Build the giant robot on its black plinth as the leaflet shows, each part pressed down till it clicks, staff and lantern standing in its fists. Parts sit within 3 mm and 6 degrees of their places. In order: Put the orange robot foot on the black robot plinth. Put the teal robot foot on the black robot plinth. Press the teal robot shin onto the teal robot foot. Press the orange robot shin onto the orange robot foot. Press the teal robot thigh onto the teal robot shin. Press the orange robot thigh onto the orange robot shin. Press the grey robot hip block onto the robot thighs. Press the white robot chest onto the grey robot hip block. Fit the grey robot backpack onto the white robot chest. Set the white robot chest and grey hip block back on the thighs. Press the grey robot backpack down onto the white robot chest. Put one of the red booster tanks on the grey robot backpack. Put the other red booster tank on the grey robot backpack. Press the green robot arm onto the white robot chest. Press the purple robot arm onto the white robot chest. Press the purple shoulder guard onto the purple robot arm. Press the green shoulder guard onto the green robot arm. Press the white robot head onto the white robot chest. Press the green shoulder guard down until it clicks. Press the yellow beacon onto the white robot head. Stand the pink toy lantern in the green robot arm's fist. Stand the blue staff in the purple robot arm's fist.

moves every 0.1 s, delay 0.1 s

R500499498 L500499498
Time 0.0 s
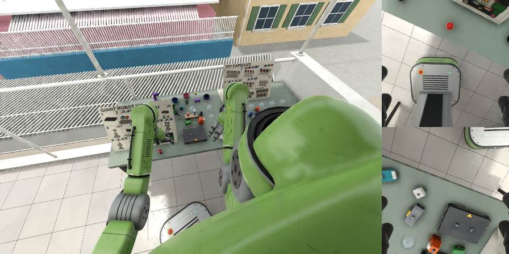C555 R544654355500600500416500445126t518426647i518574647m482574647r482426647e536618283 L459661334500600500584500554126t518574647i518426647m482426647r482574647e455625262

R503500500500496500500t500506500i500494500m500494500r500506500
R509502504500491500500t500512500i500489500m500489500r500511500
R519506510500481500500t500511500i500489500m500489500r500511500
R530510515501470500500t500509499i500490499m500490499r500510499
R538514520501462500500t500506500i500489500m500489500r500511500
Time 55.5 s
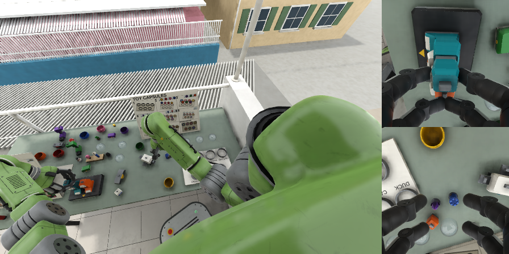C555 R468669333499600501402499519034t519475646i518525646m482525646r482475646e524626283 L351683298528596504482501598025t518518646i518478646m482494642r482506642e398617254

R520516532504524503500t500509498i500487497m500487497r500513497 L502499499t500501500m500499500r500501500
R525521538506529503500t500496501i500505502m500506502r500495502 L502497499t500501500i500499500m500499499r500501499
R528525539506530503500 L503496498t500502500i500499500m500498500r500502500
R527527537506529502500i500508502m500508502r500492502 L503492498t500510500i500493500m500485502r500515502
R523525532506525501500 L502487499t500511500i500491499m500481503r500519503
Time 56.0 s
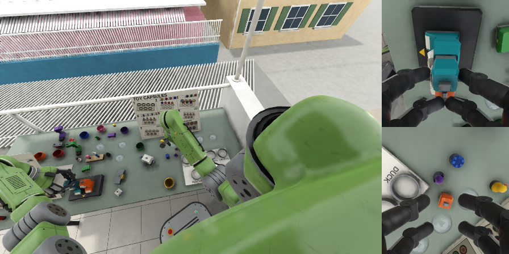C555 R481681352497600510424492564035t519474646i518525647m482525647r482475647e527635285 L352681297529596504482501598033t518523646i518474647m482489643r482511643e399618252

R516519523505518501500 L503479500500502500500t500508500i500494499m500483503r500517503
R509512515503511501500 L506475501499506501500t500501500i500499500m500489502r500511502
R505506507502505500500 L515479504499515504500
L525486508500526507500t500499501m500497501r500503501
L537499512501538509500
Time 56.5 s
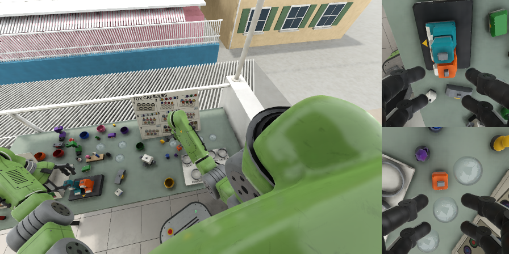C555 R486687360499599514438488577036t519474646i518526647m482526647r482474647e528637286 L358672299523597499504500600044t518530646i518470647m482471646r482529646e406618254

L546509514502547511500
L547514513504548511500
L541514511506543509500
L529511508505531506500
L518508505504520504500
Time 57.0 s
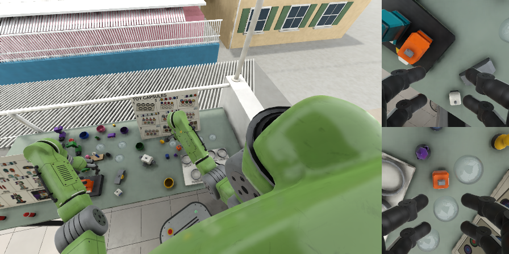C555 R485687359499599515437488577036t519474646i518526647m482526647r482474647e526638286 L377678305502600497573501568044t518530647i518470647m482470647r482530647e426628249

L509504502502510501500
hold
hold
hold
hold
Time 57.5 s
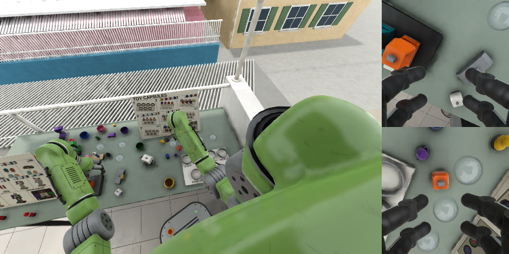C555 R485687359499599515437488577036t519474646i518526647m482526647r482474647e527638286 L380679306500600498579501562044t518530647i518470647m482470647r482530647e428629248

hold
hold
R501499499 L500500498
hold
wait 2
R501506499500500502500
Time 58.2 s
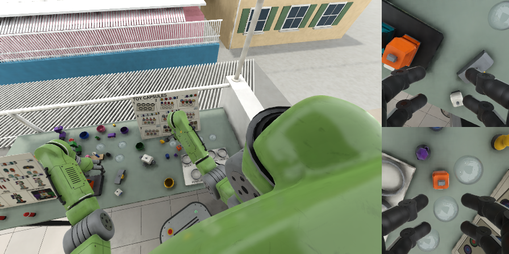C555 R485687359499599515437488577036t519474646i518526647m482526647r482474647e527638286 L380679306501600498579501562044t518530647i518470647m482470647r482530647e428629248

R501515499501500504500
R502525499501500506500
R502532499501500508500
R501532499501500507500
R501528499501500505500
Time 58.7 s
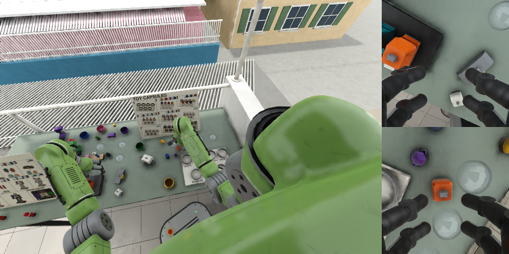C555 R485701359489598515439481577037t519474646i518526647m482526647r482474647e530642282 L379679306500600498579501562044t518530647i518470647m482470647r482530647e428630248

R501520499
R500512499
R500505499
R501501499
hold
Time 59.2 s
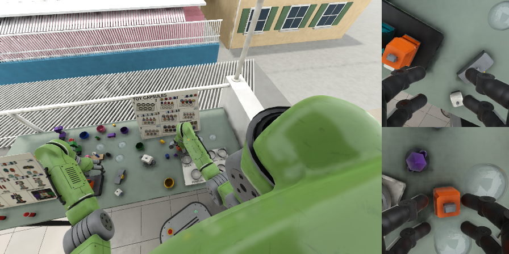C555 R485707359487598516439479577037t519474646i518526647m482526647r482474647e531643281 L380679306501600498579501562044t518530647i518470647m482470647r482530647e428629248

hold
Rt500502500i500497500m500497500r500503500
Rt500508500i500492500m500492500r500509500
Rt500511500i500488500m500488500r500512500
Rt500511500i500488500m500488500r500512500
Rt500504498i500493497m500494497r500506497
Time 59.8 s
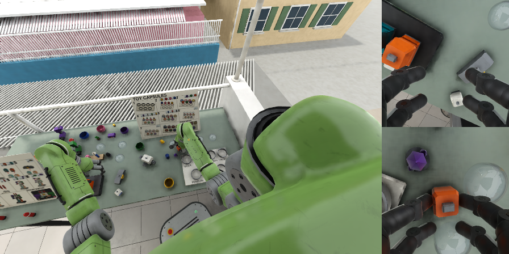C555 R485707359487598516439479577024t519480647i518521648m482516647r482485647e531643281 L379679306501600498579501562044t518530647i518470647m482470647r482530647e428629248

Rt500514493i500477489m500483491r500518491
Rt500523487i500464479m500472482r500528482
Rt500527486i500463479m500473483r500527483
Rt500529486i500462479m500476486r500524485
R500494499
